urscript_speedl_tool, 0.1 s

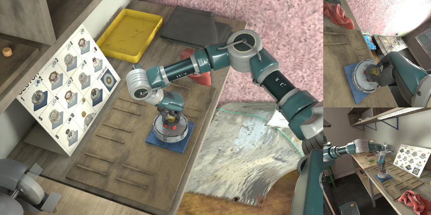R 32 971 867, 2 100 1, 96 -2 29, 8, tips 15 31 124, 15 63 126, 6 45 64, -10 42 57, -22 41 51. Base. Camera 1084, 0 73 68, 100 0 0

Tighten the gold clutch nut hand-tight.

speedl(in_tool([0.000, 0.000, 0.000, -0.02, 0.03, 1.95]), a=5)
rq_move(255)
set_thumb([0.000, 0.000, 0.000])
set_index([0.000, 0.000, 0.000])
set_middle([0.000, 0.000, 0.000])
set_ring([0.000, 0.000, 0.000])
set_little([0.000, 0.000, 0.000])
set_base([0.000, 0.000, 0.00])
